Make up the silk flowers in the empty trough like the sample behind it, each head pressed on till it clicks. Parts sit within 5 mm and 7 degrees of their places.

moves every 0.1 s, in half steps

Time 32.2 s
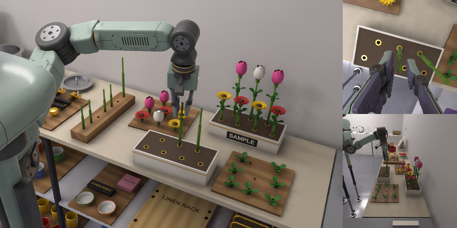C534 R517652481503599514599499483020e428607491

hold
hold
R500498500
R500496500
R500490500
R500474500
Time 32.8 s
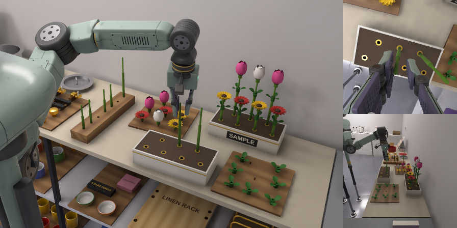C534 R517651482503599514599499483020e428607491

R500458500
R497450503
R491450513
R475462538
R458478566
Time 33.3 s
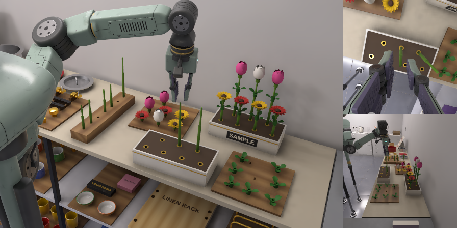C534 R514639485503599514599499483020e426602489

R449492583
R446502588
R443506591
R443506591
R443508591
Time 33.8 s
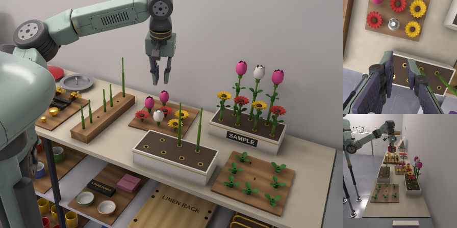C534 R499639509503599513599499483020e412607492

R443508591
R443508591
R443508591
R443506591
R444506589
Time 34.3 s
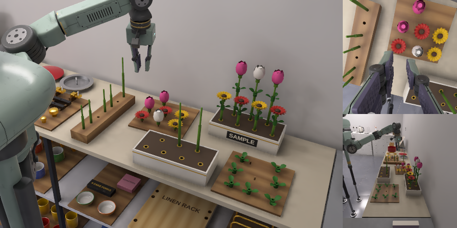C534 R483641534503599513599499483020e403611493

R445508591
R444508589
R444506589
R447506584
R460506563
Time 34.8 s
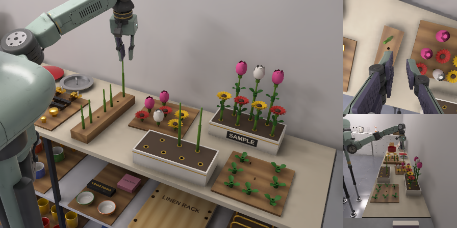C534 R467643558503599513599499483020e402614494

R475502543
R490500522502500501500
R498500507
hold
hold
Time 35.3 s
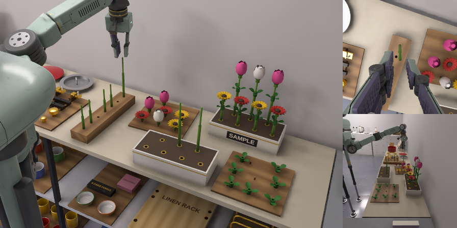C534 R464643564503599514599500483020e403614495

R502520499
R502542499
R502548499
R500542500
R500530500
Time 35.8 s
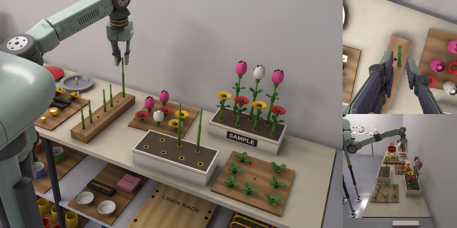C534 R464652564502599514599500483020e400619496

R500518500
R500510500
R500506500
hold
hold
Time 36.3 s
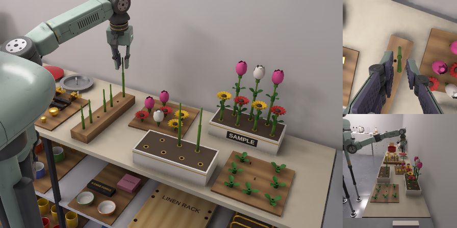C534 R464655564502599514599500483020e399620496

R500500500500500500480
hold
hold
hold
hold
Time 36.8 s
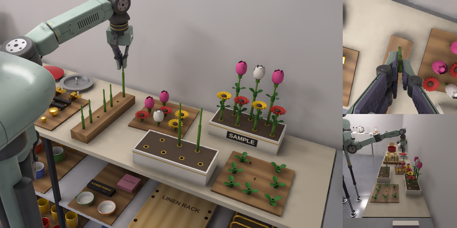C534 R464655564502599514599500483005e399620496

hold
hold
hold
R500498500
R500494500
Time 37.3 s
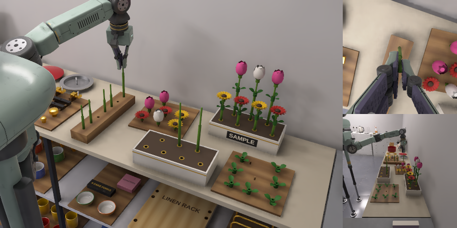C534 R464655564502599514599500483004e399620496

R500480500
R500462500
R501440498
R504422491
R515424471
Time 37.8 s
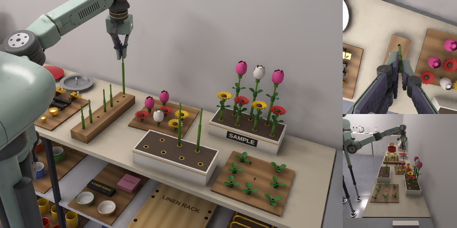C534 R464642563503599514599500483004e403614494

R530444444
R540466420
R545488408
R549500401
R549504401
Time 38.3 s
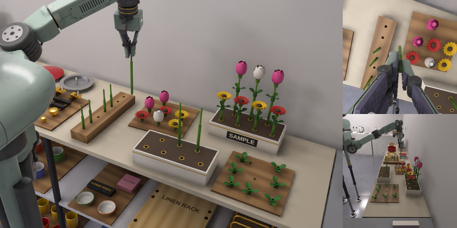C534 R475634542502599515599500483004e401608492

R550506398
R551506400
R551506400
R549504401
R550506398
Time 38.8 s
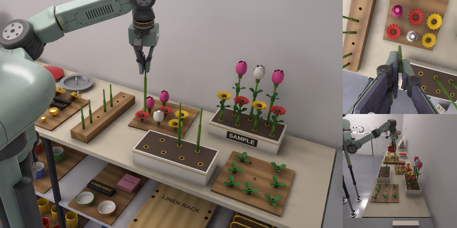C534 R489635515502599515599500483004e404605491

R551506400
R549510403
R547514408
R538520427
R523524456
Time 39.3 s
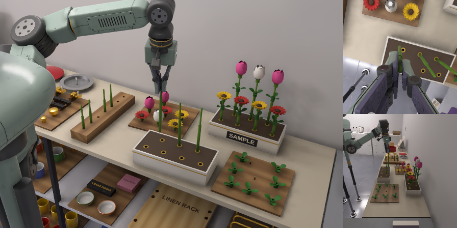C534 R502639490502599515599500483004e413602490

R509522481
hold
hold
hold
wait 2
R501502502
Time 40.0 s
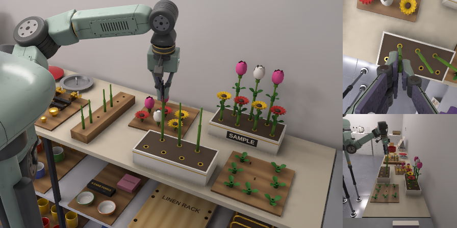C534 R503642488502599514599500483004e414603490

R501504502
R500506500
R500508500
R500510500
R500510500
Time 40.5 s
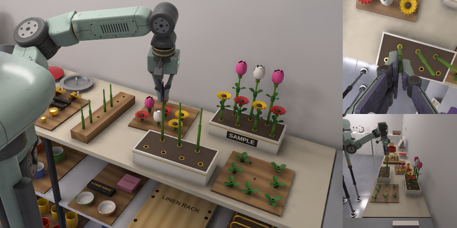C534 R503643488502599514599500483004e414604491

R500510500
hold
R500502500
hold
hold
R500518500
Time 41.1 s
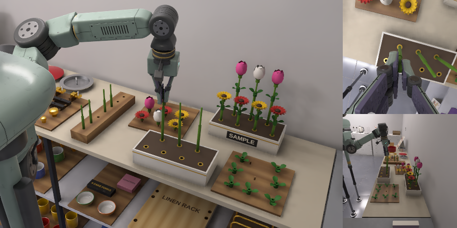C534 R503645488503599514599500483004e414605491

R500534500
R500532500
R499520498
R500512500
R500506500500500500514
